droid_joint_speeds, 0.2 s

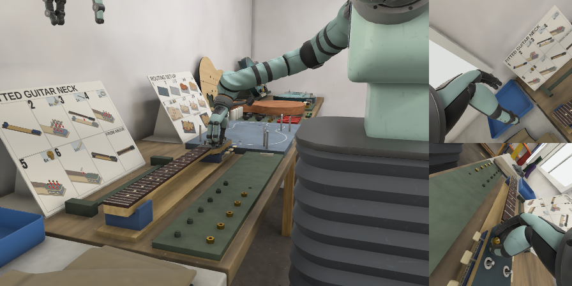R joints 36 62 -53 84 122 -61 -51, 440 -286 58, 0 0 -100, 23 97 0, 21, tips 12 23 104, 20 56 106, 5 56 105. L joints 77 75 -53 110 101 -95 82, 501 254 389, 0 0 -100, -100 0 0, 70, tips 12 2 105, 18 -80 105, 3 -81 105. Torso joints 385. Base. Camera 77 774 329, 32 -92 -24, -94 -33 0

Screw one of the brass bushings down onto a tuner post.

[0.49, -0.54, -0.09, -0.97, 0.88, -1.89, -1.34, 0.73, 0.000, 0.000, 0.000, 0.000, 0.000, 0.000, 0.000, 0.000, 0.000, 0.00, 0.00, 0.00, 0.00, 0.00, 0.00, 0.00, 0.13, 0.000, 0.000, 0.000, 0.000, 0.000, 0.000, 0.000, 0.000, 0.000, 0.000, 0.000, 0.000, 0.00]
